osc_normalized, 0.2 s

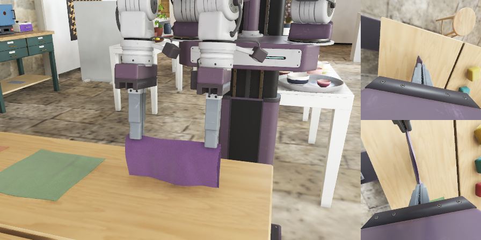R 577 -174 117, 17 1 -99, 99 1 17, 2. L 576 -14 117, 17 0 -99, 99 1 17, 2. Camera 1159 91 376, -90 -26 -34, -28 96 -1

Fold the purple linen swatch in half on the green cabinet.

[0.000, 0.000, 0.000, 0.000, 0.000, 0.000, 0.93, 0.000, 0.000, 0.000, 0.000, 0.000, 0.000, 0.93]
